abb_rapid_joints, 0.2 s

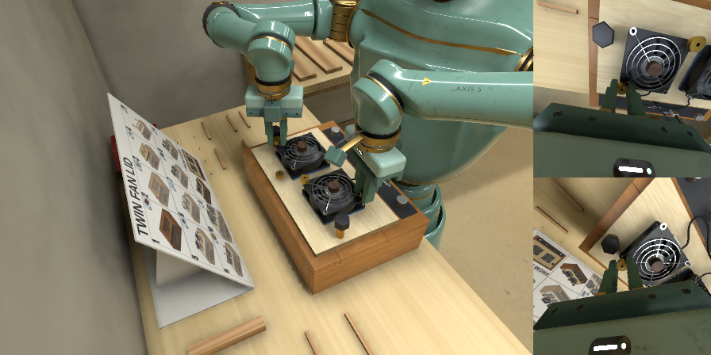R joints 106 36 -81 113 142 -123 -99, 440 -130 163, 0 1 -100, -64 77 1, 17. L joints 131 29 -110 112 141 -92 80, 435 99 164, 0 0 -100, -38 -92 0, 17. Torso joints 269. Base. Camera 843 324 660, -44 -55 -71, -74 67 -6
T_ROB_R: MoveAbsJ [106.3,35.8,-80.9,112.9,142.3,-123.4,-98.8], vmax, fine, tool0;
T_ROB_R: g_MoveTo 16.6;
T_ROB_L: MoveAbsJ [131.4,28.8,-110.2,111.7,141.0,-91.6,80.3], vmax, fine, tool0;
T_ROB_L: g_MoveTo 16.6;
Set_torso [268.9];
Set_base [0.0,0.0,0.0];

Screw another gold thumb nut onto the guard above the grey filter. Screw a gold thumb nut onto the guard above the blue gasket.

T_ROB_R: MoveAbsJ [111.4,36.2,-87.1,112.7,141.2,-117.3,-77.4], vmax, fine, tool0;
T_ROB_R: g_MoveTo 0.0;
T_ROB_L: MoveAbsJ [126.5,30.5,-104.3,111.9,140.3,-97.6,58.8], vmax, fine, tool0;
T_ROB_L: g_MoveTo 0.0;
Set_base [0.1,0.1,0.0];
